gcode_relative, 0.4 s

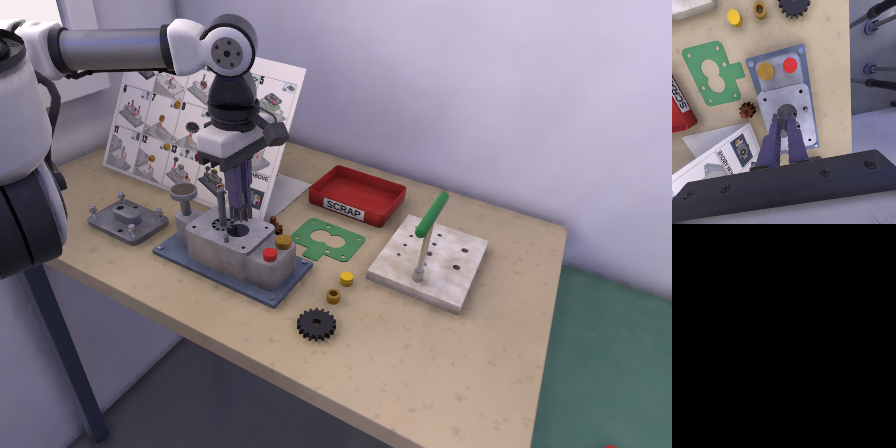R 596 50 134, 0 0 -100, -100 0 0, 11. Base. Camera 124 -336 517, 74 34 -58, 46 -88 7

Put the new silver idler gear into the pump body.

G91 G1 X-3.0 Y2.7 Z-12.6 A0.0 B0.0 C0.0 S0.0
